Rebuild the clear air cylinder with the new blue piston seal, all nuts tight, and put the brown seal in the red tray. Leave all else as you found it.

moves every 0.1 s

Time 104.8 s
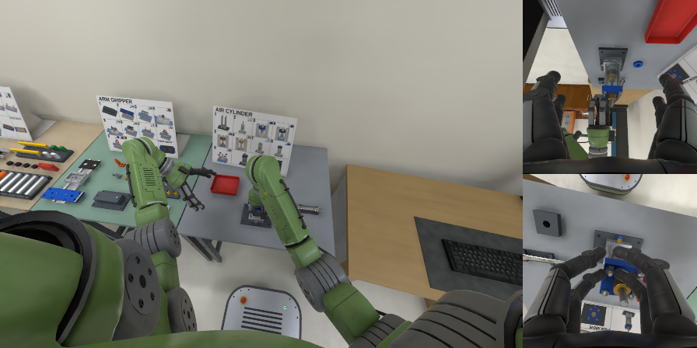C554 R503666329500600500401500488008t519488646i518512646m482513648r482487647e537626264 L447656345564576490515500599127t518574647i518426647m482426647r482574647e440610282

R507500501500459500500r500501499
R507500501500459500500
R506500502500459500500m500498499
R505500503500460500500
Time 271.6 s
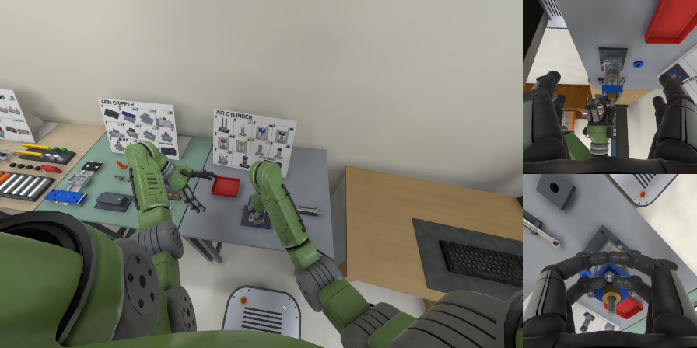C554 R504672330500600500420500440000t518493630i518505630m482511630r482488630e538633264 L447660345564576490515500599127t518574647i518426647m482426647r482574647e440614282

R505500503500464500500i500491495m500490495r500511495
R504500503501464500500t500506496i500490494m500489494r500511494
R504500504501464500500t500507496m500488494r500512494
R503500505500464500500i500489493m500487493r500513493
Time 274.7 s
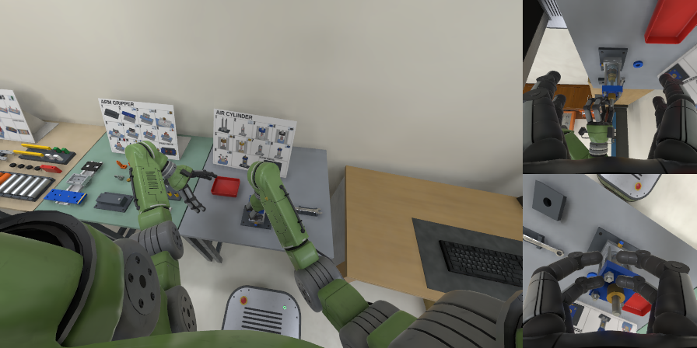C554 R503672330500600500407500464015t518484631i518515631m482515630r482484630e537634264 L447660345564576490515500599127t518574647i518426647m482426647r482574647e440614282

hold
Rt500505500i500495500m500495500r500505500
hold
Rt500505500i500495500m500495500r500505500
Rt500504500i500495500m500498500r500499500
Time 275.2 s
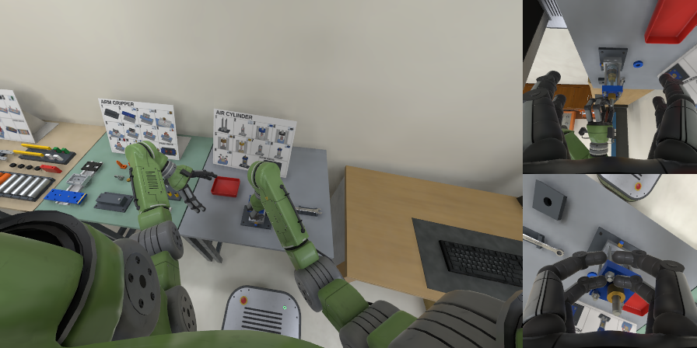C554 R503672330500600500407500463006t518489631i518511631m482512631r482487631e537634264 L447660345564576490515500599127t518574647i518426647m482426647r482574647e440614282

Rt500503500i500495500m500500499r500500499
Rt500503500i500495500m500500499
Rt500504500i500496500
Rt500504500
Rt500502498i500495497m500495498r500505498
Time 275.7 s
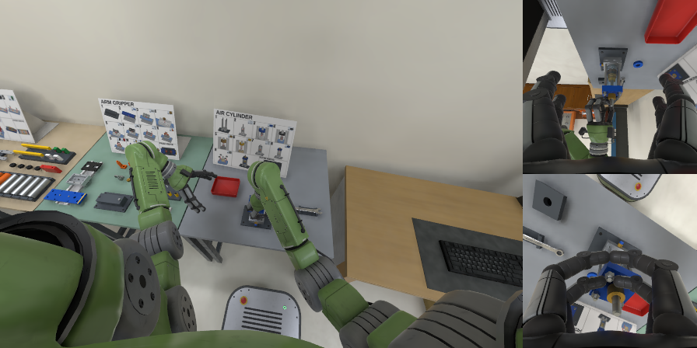C554 R503672330500600500407500463000t518494631i518507632m482512630r482487630e537634264 L447660345564576490515500599127t518574647i518426647m482426647r482574647e440614282

Rt500501497i500495496
Rt500502497i500493496m500494498r500506498
R501500499t500503498m500494498r500506498
R502500500500493500500t500504498i500493497m500493497r500507497
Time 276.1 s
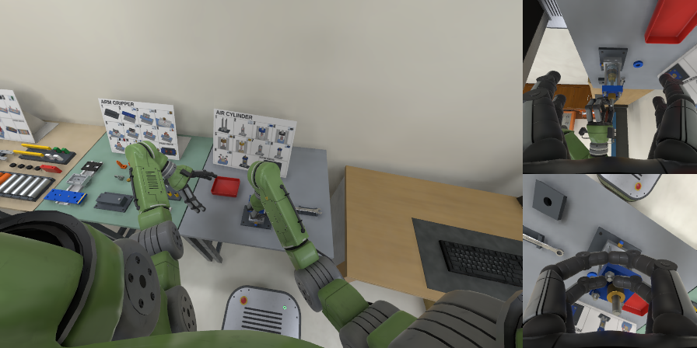C554 R503672330500600500407500463000t518493630i518505630m482511630r482488630e537634264 L447660345564576490515500599127t518574647i518426647m482426647r482574647e440614282

R504500501500479500500i500493496m500492496r500508496
R505500501500468500500t500505498i500492496m500491496r500509496
R505500502500464500500t500506497i500492495m500490495r500510495
R505500503500463500500i500491495r500511495
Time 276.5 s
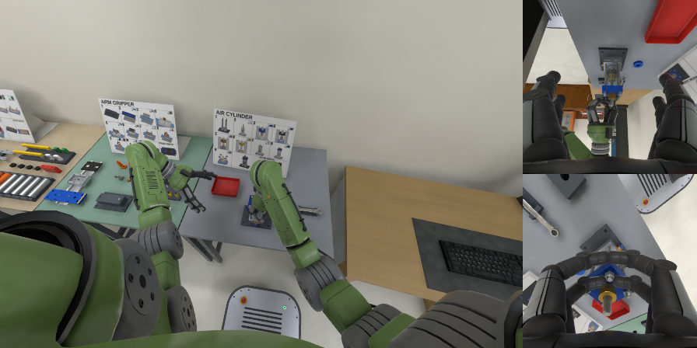C554 R505672331500600500433500426000t518493630i518504630m482511630r482488630e538632265 L447660345564576490515500599127t518574647i518426647m482426647r482574647e440614282

R505500504500463500500t500506496i500490494m500489494r500512494
R504500504501464500500t500507496i500489493m500488494
R503500504501464500500t500507495i500488492m500487493r500513493
R502500504500472500500t500508495m500486492r500514492
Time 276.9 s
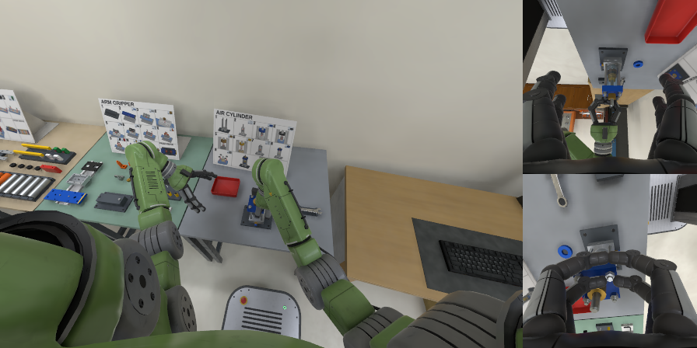C554 R506672333499600500473500404000t518493630i518504630m482511631r482488631e538631265 L447660346564576490515500599127t518574647i518426647m482426647r482574647e440614282

R502500502500485500500t500508494i500487491
Rt500509494i500486491m500484491r500515491
Ri500486490
Rt500510494i500485490m500483490r500516490
Rt500510493i500484489m500482489r500517489
Rt500510493i500484489r500518489
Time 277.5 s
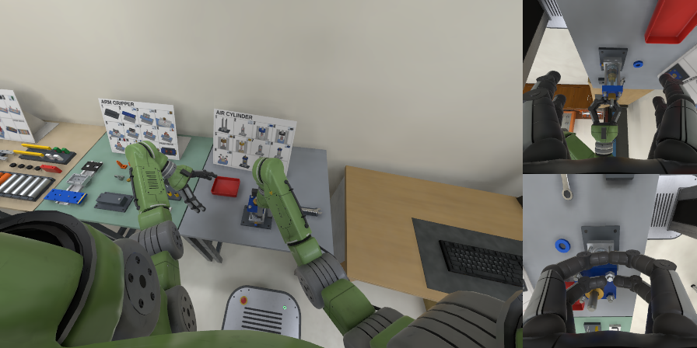C554 R506672333499600500486500401000t518494630i518504630m482512631r482488631e538630266 L447660346564576490515500599127t518574647i518426647m482426647r482574647e440614282

R501499499t500511493i500483488m500481488r500519488
R501498499t500511492i500482487m500480487
Rr500520487
R501498499t500512491i500481486m500479486r500520486
Ri500481485m500478485r500521485
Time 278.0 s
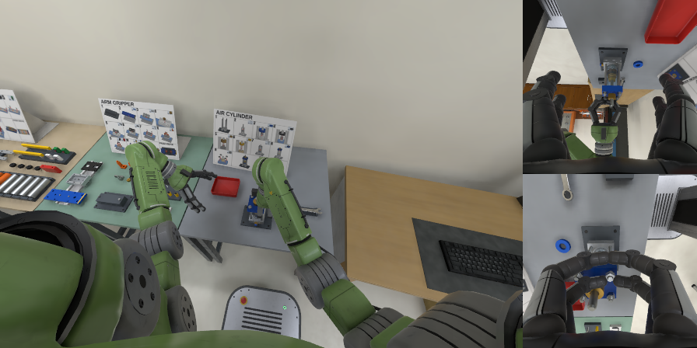C554 R506672333500600500486500401000t518494630i518504630m482512631r482488631e538630266 L447660345564576490515500599127t518574647i518426647m482426647r482574647e440614282

Rt500513491i500480485r500522485
R501499500t500513490i500479484m500477484r500522484
Rt500514490i500479483m500476483r500523483
Rt500514489i500478482m500475482
Rr500524482
Rt500515489i500477481m500474481r500525481
Rt500515488m500473480
R501498499t500516488i500476480r500526480
R501497499t500516487i500475479m500472478r500527479
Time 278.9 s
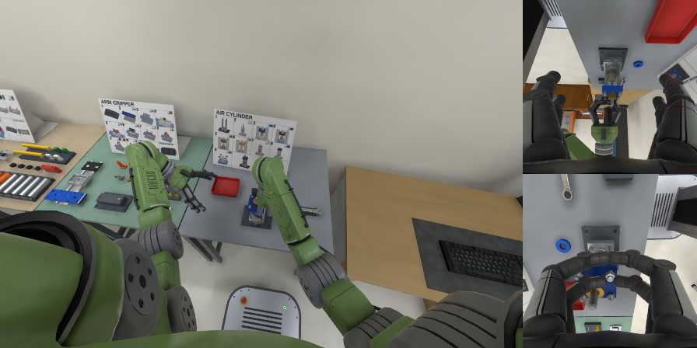C554 R506671333500600500485500401000t518494629i518504630m482512631r482488631e538630266 L447660345564576490515500599127t518574647i518426647m482426647r482574647e440614282

R501496499
R501496499t500517487i500474478m500471478r500528478
R501496499t500517486i500474477m500471477r500528477
R501495499t500518486m500470476r500529477
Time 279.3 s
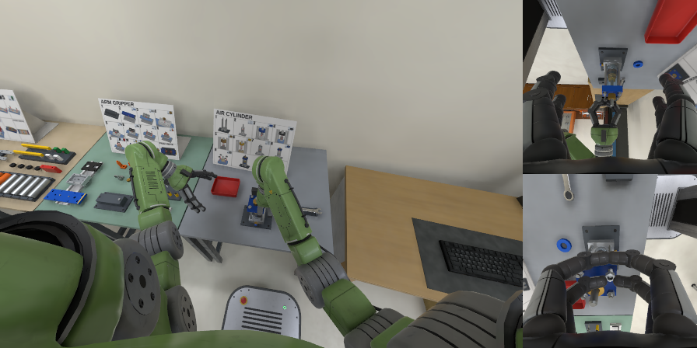C554 R506670333499600500485500401000t518495629i518504630m482512631r482488631e538629266 L447660345564576490515500599127t518574647i518426647m482426647r482574647e440614282

R501495499t500518485i500473475m500470475r500529475
R501495499i500472475m500469474r500530475
R501494499t500519484i500472474r500531474
R501495499
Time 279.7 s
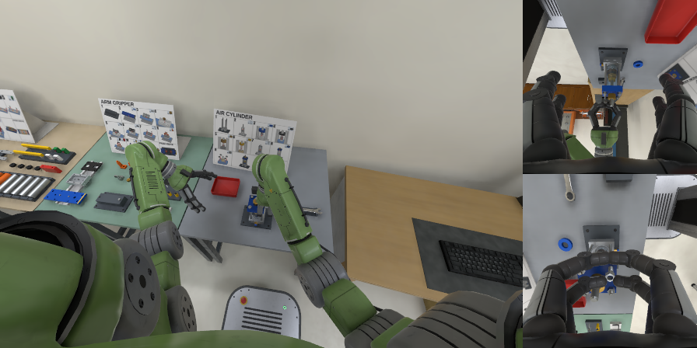C554 R506669333499600500485500401000t518495629i518504630m482512631r482488631e538628266 L447660345564576490515500599127t518574647i518426647m482426647r482574647e440614282

hold
hold
R503497498500502500500
R507495497500503500500
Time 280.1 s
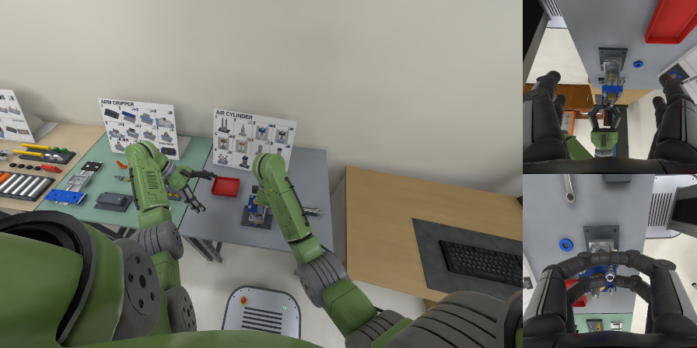C554 R507667333500600500484500401000t518495629i518504630m482512631r482488631e538628266 L447660345564576490515500599127t518574647i518426647m482426647r482574647e440614282

R513495497500507500500
R518497496500511500500
R523498497500515500500
R526501497500517500500
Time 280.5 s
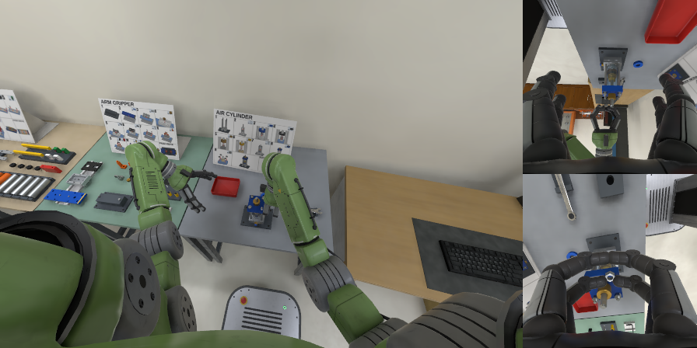C554 R514666332499600500467500405000t518495629i518504630m482512631r482488631e541628264 L447660345564576490515500599127t518574647i518426647m482426647r482574647e440614282

R527502499500519500500
R527504499500519499500
R526504499500519499500
R526504498499520500500
